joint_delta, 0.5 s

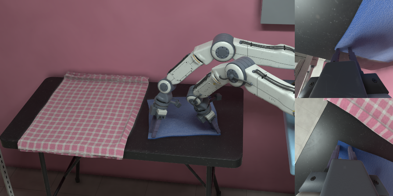R joints 2 72 64 18 29 -43, 896 -167 758, 27 14 -95, 45 -89 0, 27. L joints -39 73 65 35 52 56, 623 -230 758, -34 -30 -89, 67 -74 0, 27. Torso joints 708. Camera 561 1355 1915, 19 -83 -53, -98 -19 -5

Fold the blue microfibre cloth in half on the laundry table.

R504504496502501494490 L501511481496507506482
